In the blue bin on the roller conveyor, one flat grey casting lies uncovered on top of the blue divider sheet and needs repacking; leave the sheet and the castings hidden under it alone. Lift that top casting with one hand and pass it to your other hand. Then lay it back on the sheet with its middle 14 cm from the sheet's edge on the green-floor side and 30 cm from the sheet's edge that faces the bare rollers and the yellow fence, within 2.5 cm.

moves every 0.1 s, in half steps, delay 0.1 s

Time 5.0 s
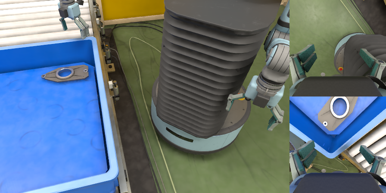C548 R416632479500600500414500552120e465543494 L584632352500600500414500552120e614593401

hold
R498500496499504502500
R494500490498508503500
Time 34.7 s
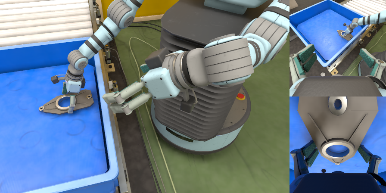C548 R415676406464593487534501406112e478588439 L489579334432560541552500586120e566563353

hold
hold
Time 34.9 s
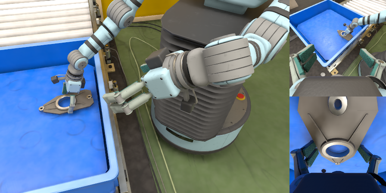C548 R415676406464593488534500406112e478588438 L490579333432560541552500586120e566563353

hold
R500502500498500499514
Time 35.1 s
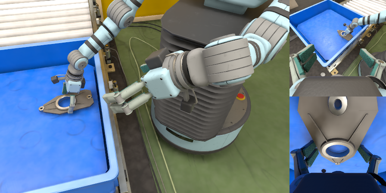C548 R415676406464593488534500406112e478588439 L490579333432560541552500586120e566563353

hold
hold
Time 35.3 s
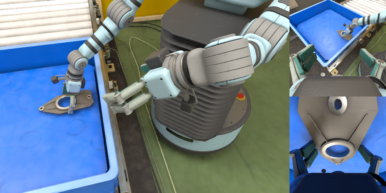C548 R415676405464593487534500406119e478588438 L490579333432560541552500586120e566563353

hold
hold
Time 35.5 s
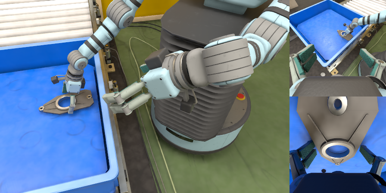C548 R415676405465593487534500406120e478588438 L489579333432560541552500586120e566563353

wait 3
R500502500
hold
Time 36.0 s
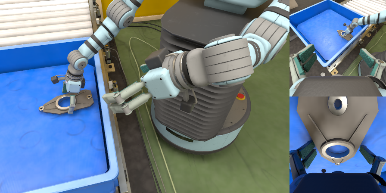C548 R415676405465593487534500406120e478588438 L489579333432560541552500585120e566563353

hold
hold
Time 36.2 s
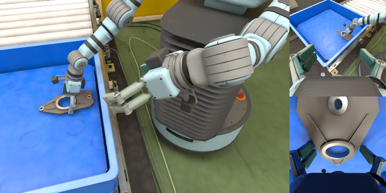C548 R415676405465593487534500406120e477588438 L489579333432560541552500586120e566563353

R499484502
R499462502
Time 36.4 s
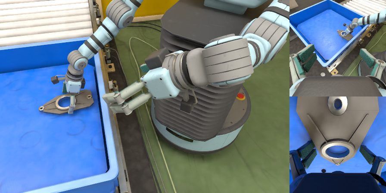C548 R415676405465593487534500406120e477588438 L489579333432560541552500585120e566563353

R497430505
R496406507
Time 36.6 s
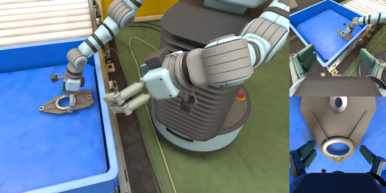C548 R415673406465593487534500406120e479590443 L489580333432560541552500585120e566563353

R494394510
R493394512
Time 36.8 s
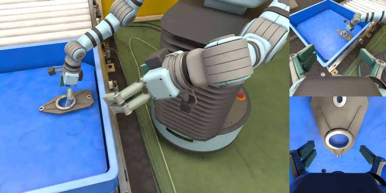C548 R414663406464592487534500406120e479591451 L489579334432560541552500585120e566563353

R492396514
R489402514
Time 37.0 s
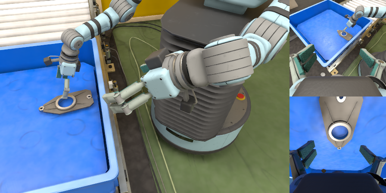C548 R414651408464592487534500406120e477590457 L489579333432560542552500585120e566563353

R490420513
R492446509
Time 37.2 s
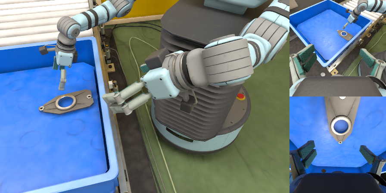C548 R413641409464592487534500406120e474587461 L489579333432560541552500585120e566563353

R497472505
hold
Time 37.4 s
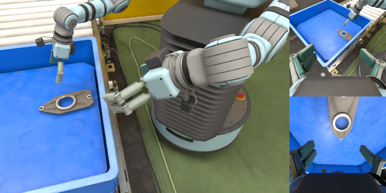C548 R412635410464592487534500406120e472584464 L490579333432560541552500585120e566563353

hold
hold
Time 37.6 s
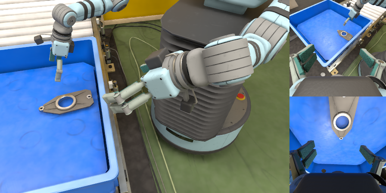C548 R412634410464593487534500406120e471584464 L489579333432560541552500585120e566563353

hold
hold
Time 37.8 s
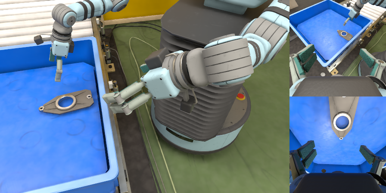C548 R412634410465593487534500406120e471584464 L489579333432560541552500585120e566563353

hold
hold
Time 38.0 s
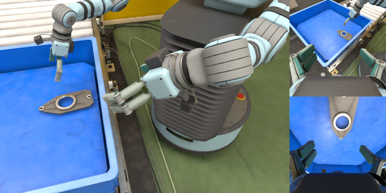C548 R412634410465593487534500406120e471584464 L489579333432560541552500585120e566563353

hold
hold
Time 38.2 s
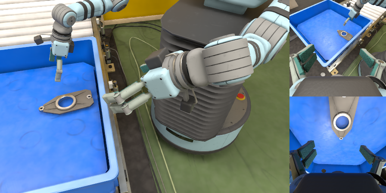C548 R412634410465593487534500406120e471584464 L489579333432560541552500585120e566563353

done
